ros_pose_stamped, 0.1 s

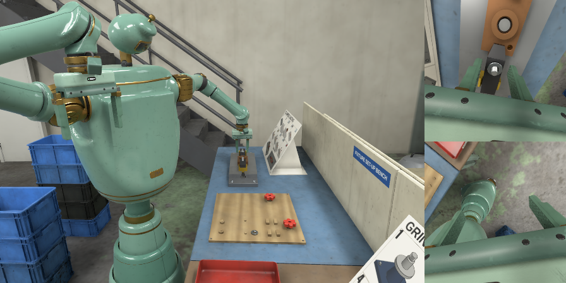R 328 -292 450, 0 0 -100, 0 -100 0, 110. L 62 670 80, 0 0 -100, -82 -57 0, 45. Base. Camera 925 -584 588, -63 73 -28, 76 64 -4
right_pose: {position: {x: 0.3281, y: -0.2917, z: 0.4505}, orientation: {x: 1.000, y: 0.000, z: 0.001, w: 0.000}}
right_gripper: {position: 0.1100}
left_pose: {position: {x: 0.0623, y: 0.6702, z: 0.0796}, orientation: {x: 0.886, y: -0.464, z: 0.000, w: 0.000}}
left_gripper: {position: 0.0450}
base: {forward: 0.0000, left: 0.0000, turn_left: 0.000}

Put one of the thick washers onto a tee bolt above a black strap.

right_pose: {position: {x: 0.3281, y: -0.2915, z: 0.4506}, orientation: {x: 1.000, y: 0.000, z: 0.001, w: 0.000}}
left_pose: {position: {x: 0.0625, y: 0.6704, z: 0.0808}, orientation: {x: 0.886, y: -0.464, z: 0.001, w: 0.001}}
base: {forward: 0.0002, left: 0.0000, turn_left: 0.000}
